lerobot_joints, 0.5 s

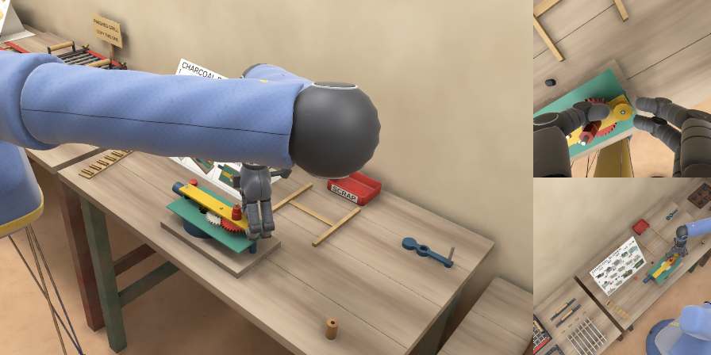R joints 103 61 -118 128 -74 -5 -90, 561 -351 99, 0 0 -100, -42 -91 0, 35, tips 0 -30 159, 15 28 160, -15 28 160. Torso joints 749. Base. Camera -59 -1086 889, 55 62 -56, 76 -65 4
{"j1.pos": 103.0, "j2.pos": 60.5, "j3.pos": -117.6, "j4.pos": 128.3, "j5.pos": -73.6, "j6.pos": -5.1, "j7.pos": -89.8, "grip.pos": 23, "thumb_x.pos": 0.0, "thumb_y.pos": -29.9, "thumb_z.pos": 158.6, "index_x.pos": 15.2, "index_y.pos": 28.2, "index_z.pos": 160.2, "middle_x.pos": -15.2, "middle_y.pos": 27.8, "middle_z.pos": 160.1, "t1.pos": 748.7, "forward.pos": 0.0, "left.pos": 0.0, "turn_left.pos": 0.0}

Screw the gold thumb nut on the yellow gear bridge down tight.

{"j1.pos": 102.9, "j2.pos": 60.5, "j3.pos": -117.6, "j4.pos": 128.2, "j5.pos": -73.6, "j6.pos": -5.1, "j7.pos": -90.0, "grip.pos": 16, "thumb_x.pos": 0.0, "thumb_y.pos": -23.9, "thumb_z.pos": 158.6, "index_x.pos": 15.2, "index_y.pos": 23.2, "index_z.pos": 160.2, "middle_x.pos": -15.2, "middle_y.pos": 22.8, "middle_z.pos": 160.1, "t1.pos": 748.5, "forward.pos": 0.0, "left.pos": 0.0, "turn_left.pos": 0.0}
